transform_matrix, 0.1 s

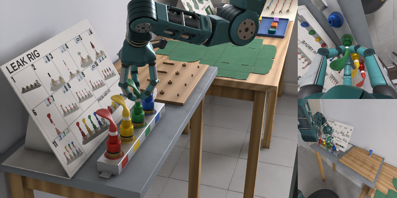R 420 114 111, 0 0 -100, -33 94 0, 11, tips 0 -14 151, 10 6 151, -14 8 152. Base. Camera 262 1167 605, 11 -90 -43, -99 -12 0
matrix: -0.944 -0.331 -0.002 0.420 -0.331 0.944 0.000 0.114 0.001 0.000 -1.000 0.111; gripper: 0.011; thumb: 0.000 -0.014 0.151; index: 0.010 0.006 0.151; middle: -0.014 0.008 0.152
base: 0.000 0.000 0.000

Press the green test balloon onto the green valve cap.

matrix: -0.944 -0.331 -0.002 0.420 -0.331 0.944 0.000 0.114 0.002 0.001 -1.000 0.105; gripper: 0.014; thumb: -0.002 0.010 0.135; index: -0.014 -0.006 0.135; middle: 0.015 -0.015 0.126
